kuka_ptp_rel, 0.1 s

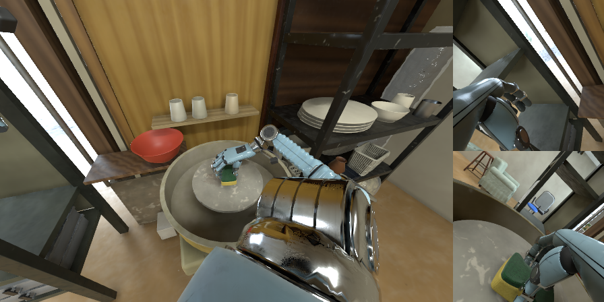R joints -30 46 43 98 103 -76 -70, 275 -479 93, 7 0 -100, 80 60 6, 50, tips 16 51 128, 25 118 127, 6 117 127, -11 113 123, -28 115 106. L joints 126 31 -88 76 -99 75 -105, 599 -101 453, 0 0 -100, -100 0 0, 108, tips 16 -23 126, 25 -155 127, 6 -155 127, -11 -156 122, -28 -156 103. Torso joints 456. Camera 70 -77 580, 36 -70 -62, -89 -46 0

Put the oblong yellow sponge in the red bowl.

R: PTP_REL {A1 -1.32, A2 -0.32, A3 1.59, A4 -1.12, A5 1.09, A6 -1.43, A7 -1.89}
R: GRIP(46.7)
